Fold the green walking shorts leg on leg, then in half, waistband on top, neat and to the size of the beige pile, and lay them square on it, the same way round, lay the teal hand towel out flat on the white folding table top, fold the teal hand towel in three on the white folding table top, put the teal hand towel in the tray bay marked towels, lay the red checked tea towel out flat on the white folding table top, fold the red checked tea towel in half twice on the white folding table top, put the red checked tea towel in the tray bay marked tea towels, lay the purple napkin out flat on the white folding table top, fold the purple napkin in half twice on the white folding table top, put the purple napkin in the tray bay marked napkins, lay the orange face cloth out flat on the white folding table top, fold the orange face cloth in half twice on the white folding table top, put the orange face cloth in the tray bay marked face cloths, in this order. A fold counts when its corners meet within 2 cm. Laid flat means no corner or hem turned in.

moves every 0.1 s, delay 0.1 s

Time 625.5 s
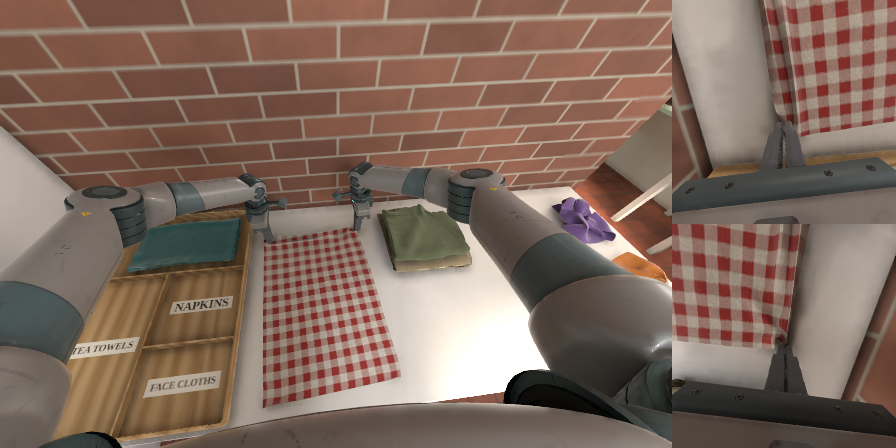C551 R518691398500600500484500599002e573589339 L434691383500600500516500401002e393582319 E493551

R501474491 L502475492
R501482494 L501483494
hold
hold
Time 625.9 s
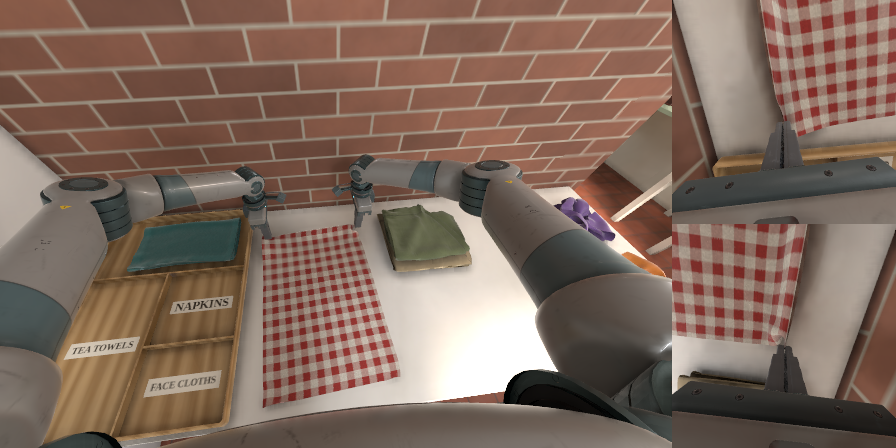C551 R518684396500600501484499599002e576586340 L435684382500600500516500401002e390579319 E493551

L500498499
R500499498
hold
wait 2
R502491494 L501490494
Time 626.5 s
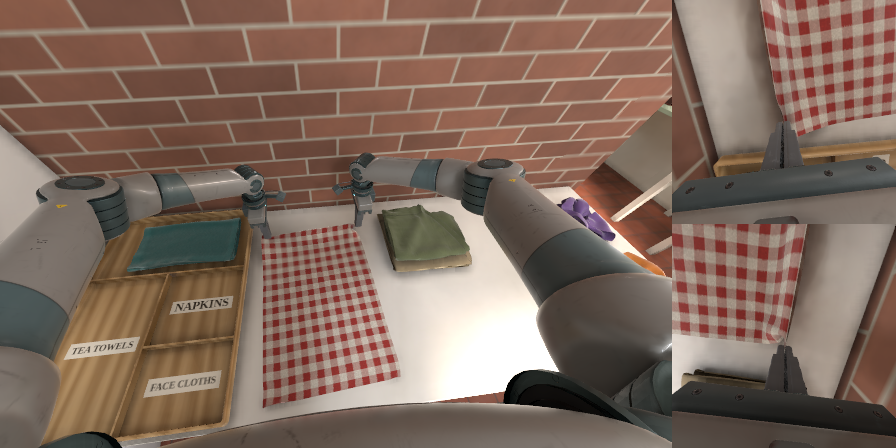C551 R519683396500600500484500599002e577585340 L435683382500600500516500401002e390579319 E493551

R503481490e510488502 L501480488
R504469482e519481501 L503468480500499500500e483479496
R506462475e525477500 L504461473e479474494
R506458469e529477498 L506458467e478472493
